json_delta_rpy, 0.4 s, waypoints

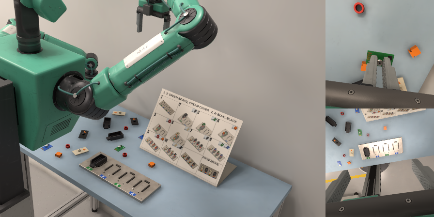R 465 -187 612, 0 0 -100, 0 -100 0, 110. L 623 290 88, 1 -1 -100, 100 3 1, 10. Base. Camera -720 -1058 1126, 72 48 -49, 59 -80 8

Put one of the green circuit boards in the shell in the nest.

{"right": {"position": {"x": 0.8, "y": -0.1, "z": 0.0}, "rotation": {"roll": 0.1, "pitch": 0.0, "yaw": 0.0}}, "left": {"position": {"x": -101.0, "y": -116.3, "z": 0.5}, "rotation": {"roll": -2.5, "pitch": 0.2, "yaw": -0.6}, "grip": 0.00}, "base": {"forward": 0.0, "left": 0.1, "turn_left": 0.0}}
